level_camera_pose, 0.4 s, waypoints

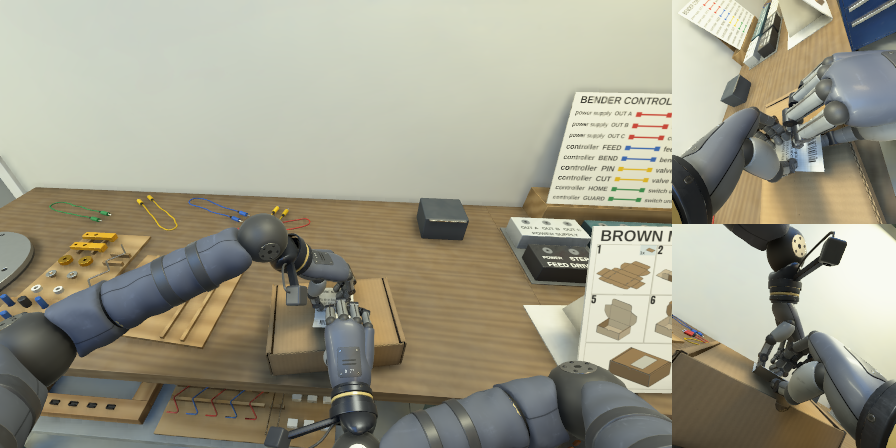R -2 477 337, -7 53 85, -1 -85 53, 18, tips 17 29 124, 22 62 126, 6 62 125, -12 60 122, -28 63 109. L -9 488 385, -1 100 5, -92 1 -39, 30, tips 15 -24 125, 21 -68 125, 4 -69 125, -12 -70 122, -27 -72 109. Base. Camera 1457, 0 61 79, 100 0 0
R500619334493553585499415553018t500500500i500500500m500500500r500500500l500500500 L498622346499600505408501461030t500500500i500500500m500500500r500500500l500500500 B500500500

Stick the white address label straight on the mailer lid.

R500618329493553585499415553024t496496500i499502500m498502500r500505500l500504500 L498624346498600504408500461030t501498499i500495501
